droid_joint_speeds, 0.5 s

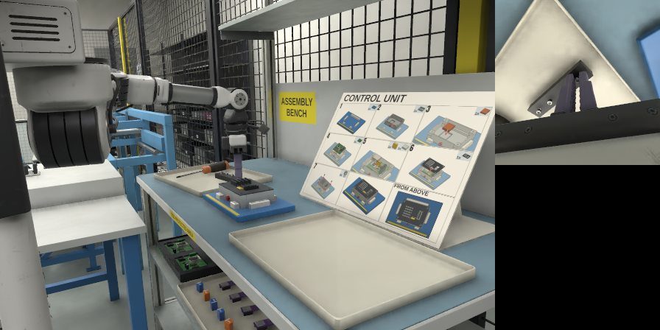R joints -64 102 101 79 76 82 -157, 783 256 886, 0 0 -100, -59 -81 0, 8. Torso joints 609. Base. Camera 48 -628 1145, 65 74 -20, 75 -66 -5

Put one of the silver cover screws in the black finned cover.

[-0.11, 0.19, -0.16, 0.26, -0.14, 0.12, -0.03, 1.00, 0.000, 0.000, 0.000, 0.000]
